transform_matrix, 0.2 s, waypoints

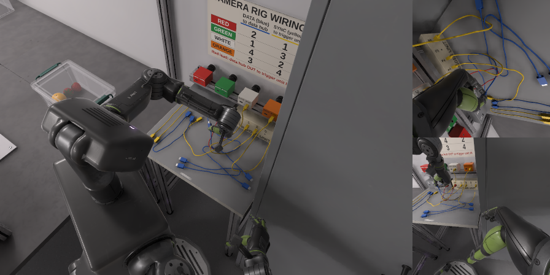R 312 -145 135, -14 61 -78, 98 22 0, 96, tips 15 -12 123, 21 106 124, 4 106 125, -13 107 122, -28 104 102. L 461 259 120, -26 79 -56, -65 29 71, 0, tips 15 -39 123, 16 -58 125, 7 -45 63, -10 -43 56, -22 -42 51. Base. Camera 61 -356 1085, 30 50 -81, 85 -53 -1
right matrix: -0.166 0.976 -0.140 0.312 0.761 0.217 0.612 -0.145 0.628 -0.005 -0.779 0.135; gripper: 0.096; thumb: 0.015 -0.012 0.123; index: 0.021 0.106 0.124; middle: 0.004 0.106 0.125; ring: -0.013 0.107 0.122; little: -0.028 0.104 0.102
left matrix: -0.717 -0.648 -0.257 0.461 -0.543 0.287 0.789 0.259 -0.437 0.705 -0.558 0.120; gripper: 0.000; thumb: 0.015 -0.039 0.123; index: 0.016 -0.058 0.125; middle: 0.007 -0.045 0.063; ring: -0.010 -0.043 0.056; little: -0.022 -0.042 0.051
base: 0.000 0.000 0.000

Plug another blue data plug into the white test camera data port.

right matrix: -0.164 0.976 -0.140 0.312 0.762 0.216 0.610 -0.145 0.626 -0.006 -0.780 0.135
left matrix: -0.947 -0.306 -0.095 0.493 -0.187 0.285 0.940 0.246 -0.260 0.908 -0.327 0.149; thumb: 0.017 -0.057 0.116; index: 0.021 -0.033 0.114
